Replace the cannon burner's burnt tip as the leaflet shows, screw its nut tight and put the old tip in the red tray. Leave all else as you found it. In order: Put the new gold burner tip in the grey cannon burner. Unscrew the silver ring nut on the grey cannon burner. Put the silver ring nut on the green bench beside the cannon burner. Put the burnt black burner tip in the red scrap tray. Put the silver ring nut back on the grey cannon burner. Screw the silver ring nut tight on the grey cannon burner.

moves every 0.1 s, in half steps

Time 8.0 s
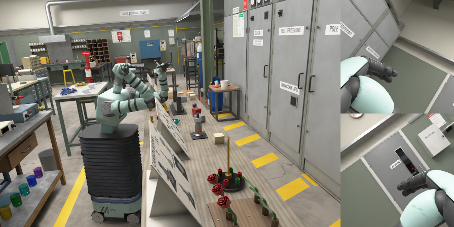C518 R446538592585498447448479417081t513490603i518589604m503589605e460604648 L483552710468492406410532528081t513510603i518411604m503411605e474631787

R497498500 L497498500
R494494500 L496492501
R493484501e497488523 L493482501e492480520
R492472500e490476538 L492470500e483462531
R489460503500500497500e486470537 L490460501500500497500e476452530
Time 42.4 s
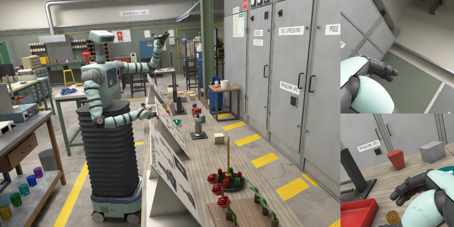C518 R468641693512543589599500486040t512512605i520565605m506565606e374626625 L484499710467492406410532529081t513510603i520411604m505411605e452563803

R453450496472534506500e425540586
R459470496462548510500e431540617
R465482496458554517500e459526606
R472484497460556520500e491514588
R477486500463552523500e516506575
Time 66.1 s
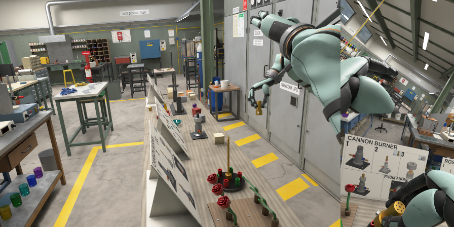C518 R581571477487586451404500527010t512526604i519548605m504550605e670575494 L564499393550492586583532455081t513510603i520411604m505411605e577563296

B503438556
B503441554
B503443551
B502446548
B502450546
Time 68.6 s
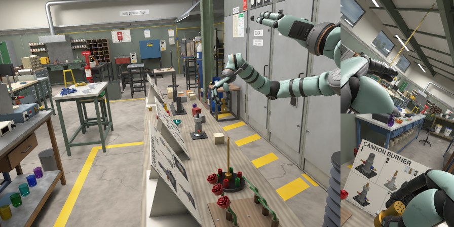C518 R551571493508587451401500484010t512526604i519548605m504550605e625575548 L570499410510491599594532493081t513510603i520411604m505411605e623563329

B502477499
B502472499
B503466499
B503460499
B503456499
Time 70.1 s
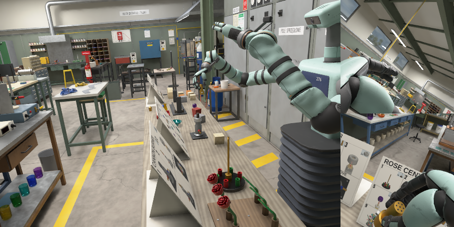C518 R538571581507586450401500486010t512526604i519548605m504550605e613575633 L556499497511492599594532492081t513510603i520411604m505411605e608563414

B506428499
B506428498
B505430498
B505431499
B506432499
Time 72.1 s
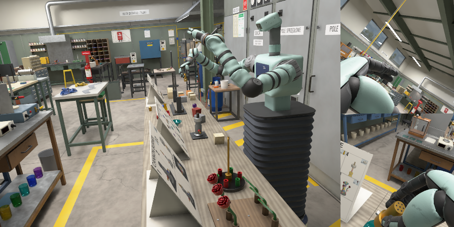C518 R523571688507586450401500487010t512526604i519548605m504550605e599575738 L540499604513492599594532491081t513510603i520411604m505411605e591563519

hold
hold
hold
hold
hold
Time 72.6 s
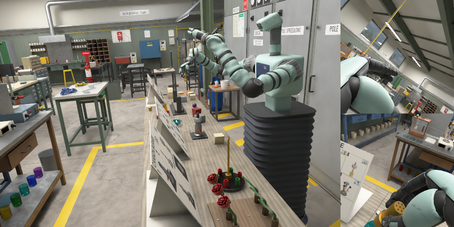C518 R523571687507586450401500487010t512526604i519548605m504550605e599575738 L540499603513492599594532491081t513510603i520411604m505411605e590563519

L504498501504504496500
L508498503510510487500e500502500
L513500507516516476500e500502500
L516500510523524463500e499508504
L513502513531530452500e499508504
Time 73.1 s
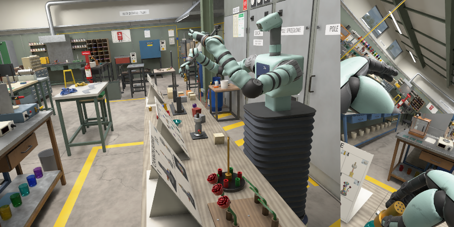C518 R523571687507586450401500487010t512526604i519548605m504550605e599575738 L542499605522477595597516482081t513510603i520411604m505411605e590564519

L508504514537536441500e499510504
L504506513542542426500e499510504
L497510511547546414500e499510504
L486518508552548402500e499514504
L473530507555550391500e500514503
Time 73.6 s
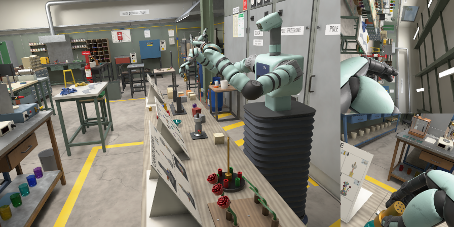C518 R523571687507586450401500487010t512526604i519548605m504550605e599575738 L541500608516425564572465440081t513510603i520411604m505411605e590566520

L460548508557552378500
L450568510558550368500
L445590513561546360500
L446614520562542353500
L456640524562536347500
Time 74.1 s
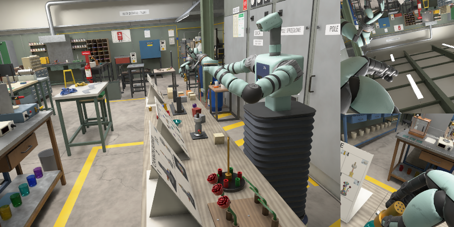C518 R523571687507586450401500487010t512526604i519548605m504550605e599575738 L524523611430434528483478404081t513510603i520411604m505411605e591571521

L470658527559530344500
L486656528554520350500e499508504
Rt502515495i499495498 L497634525542508367500e493504513
L503614523530500385500e489492514
L501606516513492400500e484486518
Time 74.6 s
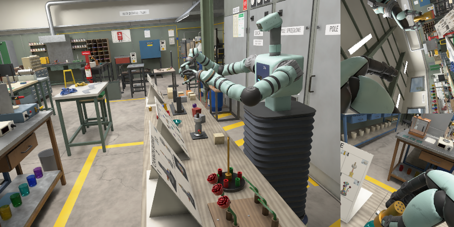C518 R523571687507586450401500487010t512526604i520548605m504550605e599575738 L518567619414540532492552415081t513510603i520411604m505411605e590574523

L501610504494486412500e483486523
L511608497480488424500e482486524
L525598492475494432500e483488523
L537588489475498438500e486492523
L545574489477502443500e487492521
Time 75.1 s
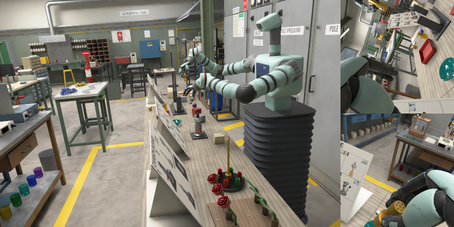C518 R523571687507586450401500487010t512527604i520549605m504550605e599575738 L523598618461591514532528409081t513510603i520411604m505411605e586572529

L547558487482504450500e490494518
L542542489484504459500e490496518
L537530492487504467500e492496517
L530520493492504475500e493498513
L520510494494502483500e494496508
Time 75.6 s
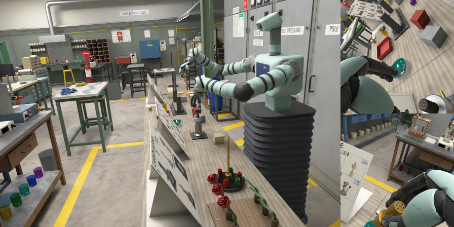C518 R523571687507586450401500487010t512527604i520549605m504550605e599575738 L535610615497600502534503406081t513510603i520411604m505411605e584571532

L511502497497502492500e496500507
hold
hold
hold
Rt500514496
L503496497
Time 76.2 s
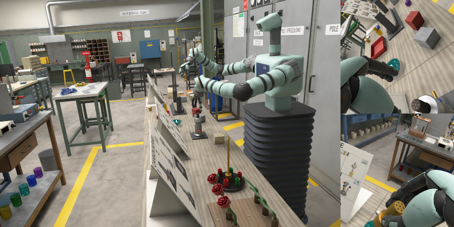C518 R523571687507586450401500487010t512527604i520548605m504550605e599575738 L536611615500600500533500406081t513510603i520411604m505411605e584570533

L506494497
hold
hold
L503500497500504500500t500499500i500504501m500502500
L503504497500512500500t500493501i500510501m500507500
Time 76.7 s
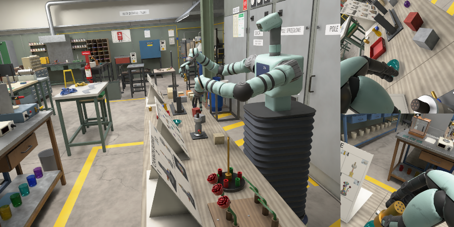C518 R523571687507586450401500487010t512527605i520548605m504550605e599575738 L536611615500600500531500405081t513510603i520414605m505412605e584570533

L501510499500520500500t500488501i500514501m500512500
L501514499500528500500t500487501m500512500
L500516497500534500500t500494500i500504500m500505500
L500518497501538501500t500496500i500502500m500505500
L503520497501538501500t500492500i500504500m500504500
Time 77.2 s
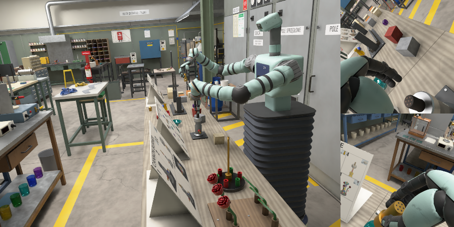C518 R523571687507586450401500487010t512527605i520548605m504550605e599575738 L536616615500600500500500400059t513497605i520426606m505424605e583575537

L503520497500538500500t500498500i500501500m500502500
L501518499499538501500t500492500i500503500m500504500
L501518499499538501500t500502500i500499500m500499500
L503518497500538500500m500499500
L503518497500538500500i500498500m500499500
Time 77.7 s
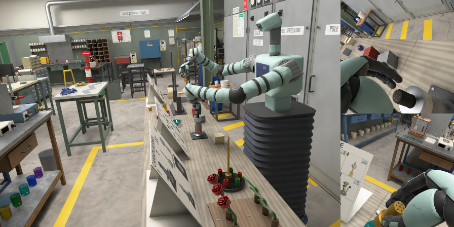C518 R523571687507586450401500487010t512527605i520548605m504550605e599575738 L535623615500600500464500407055t513494605i520427606m505426605e581578547

L503518497500536500500
L504518499499536501500
L504516499499536501500
L501514499500532500500
L501510499500522500500
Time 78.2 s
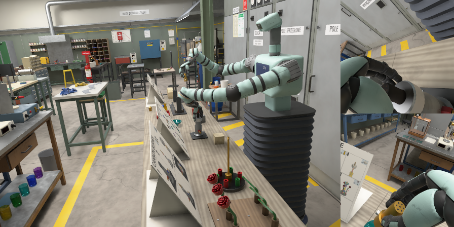C518 R523571687507586450401500487010t512527605i520548605m504550605e599575738 L535628615500600500436501423056t513495605i520426606m505426605e579578559

L504504499499514501500
hold
L503498497
L503498497500500500500t500498500i500502500m500503500
Lt500495500i500504500m500505500
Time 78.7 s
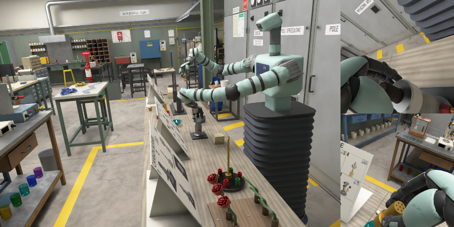C518 R523571687507586450401500487010t512527605i520548605m504550605e599575738 L535629615500600500432500426054t513494605i520427606m505428605e579577562

Lm500505500
Lt500496500i500504500m500505500
Lt500496500i500504500m500505500
Lt500496500i500504500m500505500
Lt500496500i500505500m500502500
Lt500501500i500501500m500501500
Lt501489498i500505499m500506498
Lt502477495i499511498m500512497
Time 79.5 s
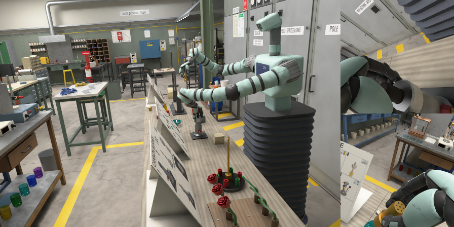C518 R523571687507586450401500487010t512527605i520548605m504550605e599575738 L535629615500600500432500426041t513487604i520434605m505434605e579577562

L503496497500496500500t502469491i499516497m500516495
L503496497500470500500
L504496499500438500500t503469491i498517497m499517495
L506496497500414503500m499517495
L504498499500398503500e525514404
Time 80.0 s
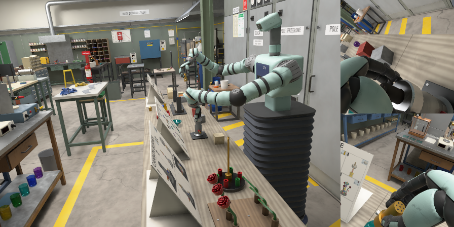C518 R523571687507586450401500487010t512527605i520548605m504550605e599575738 L535629615499600498478498402038t512487605i520435605m505436605e582581548

L504498499501392501500
L503498500501392501500
L503498500501392501500
Rt500515495i500495498 L504498501501392501500e507498484
L503498503501392501500
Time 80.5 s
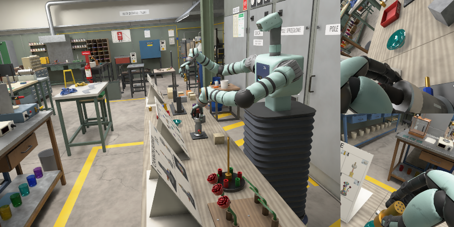C518 R523571687507586450401500487010t512527605i520548605m505550605e599575738 L536629615501600499572499431038t511487605i520436605m504436605e586579533

L500498503501390501500
L500498503500390503500t506468490m500515495
L500498503500390503500
L499496504500392503500
L497496503497394503500
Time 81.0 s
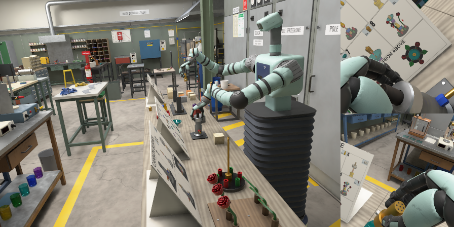C518 R523571687507586450401500487010t512527604i521548605m505550605e599575738 L535629615501600501596499527038t510488604i520437605m504437605e584585548

L497496503497406503500
L497496503497426503500t508467490i498514497
L497496503499458501500
L499496501499486501500
L499496501t511467490
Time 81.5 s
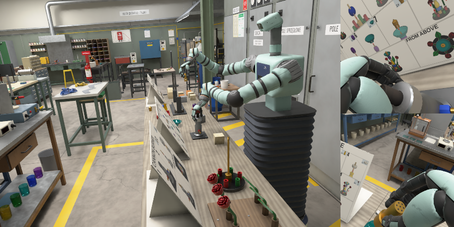C518 R523571687507586450401500487010t512527604i521548605m505550605e599575738 L535629615500600501574500567038t509488604i520437605m504436605e583587562

hold
L501498499500500500500
L500498500
hold
Rt502515495
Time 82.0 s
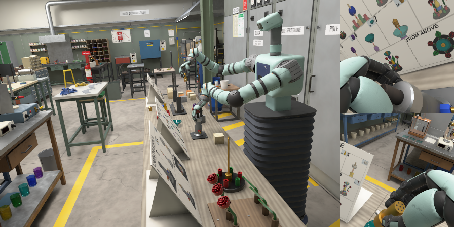C518 R523571687506586450401500487010t512527604i521548605m505550605e599575738 L536629615500600501574500567038t512487604i519436605m504437605e583587561

Lt507472492i499513497m501512496
L497496503499498501500t503488498i499505499m501505499
L496496504499496501500t500501500i500499500m500499500
L497496506499522499500
L499496504499558499500t502501500i500498500m500499500
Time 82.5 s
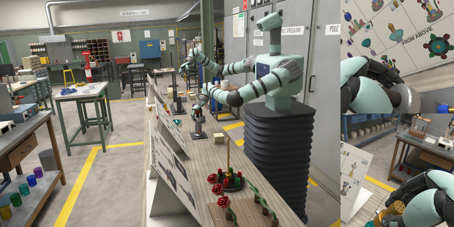C518 R523571687507586450401500487010t512527604i521548605m505550605e599575738 L535629616500600500582500557043t511490604i519435605m504434605e583587561

L504498499500584500500t501501500i500497500m500499500
L506498494500600500500t501504500i500495500m500496500
L506496494500606500500t500507500i500493500m501492500e510478414
L506496494501608499500t501506500m501494500
L504498496501610499500t501502500m501497500
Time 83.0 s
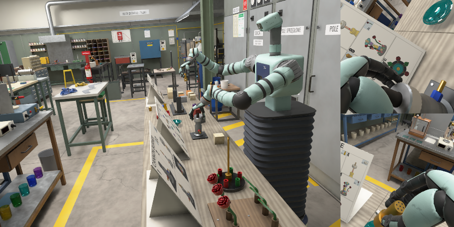C518 R523571687506586450401500487010t512527604i521548605m505550605e599575738 L536629616500600499593500464056t512496604i519428605m504427605e585583540

L503498497501610499500t500499500i501499500m501500500
L503498497503610497500t500498500
L501496496503608497500t500498500
L500494494501608499500
L501494496501608499500t500498500i500501500m500502500
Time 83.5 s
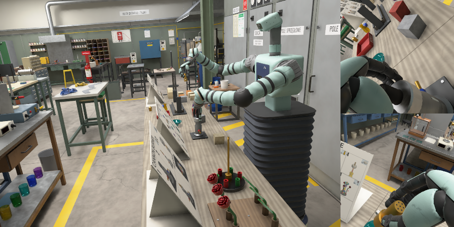C518 R523571687507586450401500487010t512527604i521548605m505550605e599575738 L536629615499600498517498401054t513494604i520427605m505428605e585579536

L503494497503608497500t500494500i500505500m500505500
L503494500503608497500m500505500
L503494500501598499500t500495500i500505500m500505500
L504496499500582497500t500496500i500505500m500505500
L504496499499550499500t500496500i500505500m500505500
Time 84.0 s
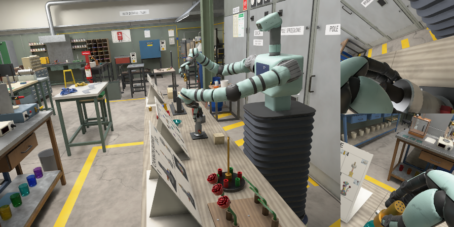C518 R523571687507586450401500487010t512527604i521548605m505550605e599575738 L535629615500600501435500424042t513489604i520433606m505434606e579577559

Lt500499500i500501500m500501500
L504496496500504500500t500489499i499504499m500504499
L504496493500500500500t501480497i499508499m500507498
L504496496500476500500t501476495i499512498m500511497
L504496499499444501500t502478495
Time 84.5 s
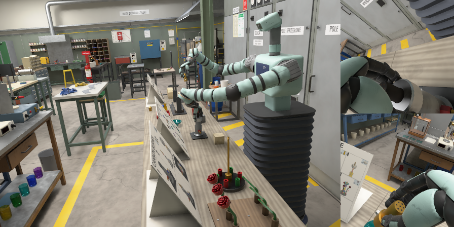C518 R523571687507586450401500487010t512527604i521548605m505550605e599575738 L535629615500600500443499418039t512486605i521434605m505435605e579577559

L504496499499418501500t503477494i499514498m500513496
L506496500500400500500i498513498
L506498500501392501500t503476494
L503498500501390501500
L504498501503392500500
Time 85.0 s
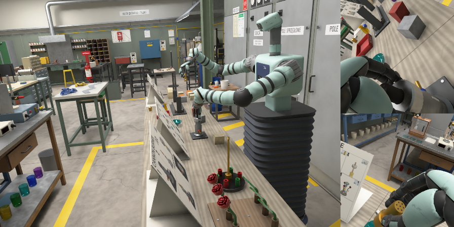C518 R523571687507586450401500487010t512527604i521548605m505550605e599575738 L535629615500600498535498406039t512487604i520435605m506436605e585578536

L504498501501392501500
L503498503501392501500
L501496504503390503500
L500496503500390503500
L499496504500390503500t506475494i499511498
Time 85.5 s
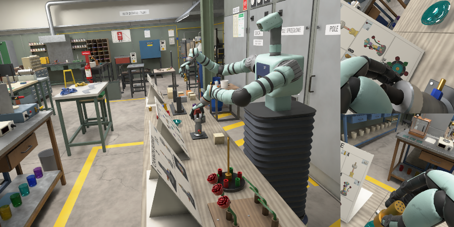C518 R523571687507586450401500487010t512527604i521548605m505550605e599575738 L536629615501600500598499482039t510488604i520436605m505436605e584579538

L499496504500390503500
L499496504500392503500
L499494504497404503500t508474494m499511497
L497494503497420503500t507478496i499508499m500509498e489492579
L497494503499448501500t503491499i499503499m500504499
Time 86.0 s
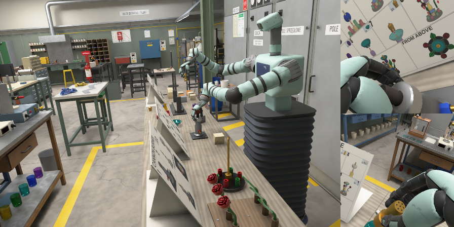C518 R523571687507586450401500487010t512527604i521548605m505550605e599575738 L535629615500600501577500564039t509488604i520437605m505436605e581581559

L497496503499478501500t501500500i500499500m501500500
L497496503499518501500t501501500m501499500
L501496501500558500500t501502500i501498500m501499500
L504496499500584500500t501502500i500497500m500499500
L507498496500600500500t500504500i500495500m500496500
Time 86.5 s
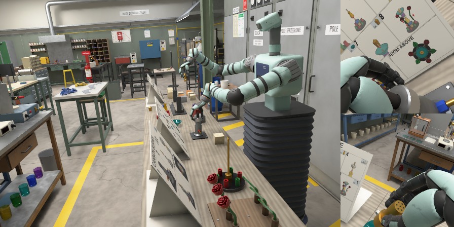C518 R523571687507586450401500487010t512527604i521548605m505550605e599575738 L535629616500600500597500526046t510492604i520434605m506434605e581582553

L506498494500608500500t501505500i500493500m500494500
L504498496501610499500t502503500
L504498499501608499500t502501500i500497500e511476438
L506498497500608497500t502499500
L504496496500610497500
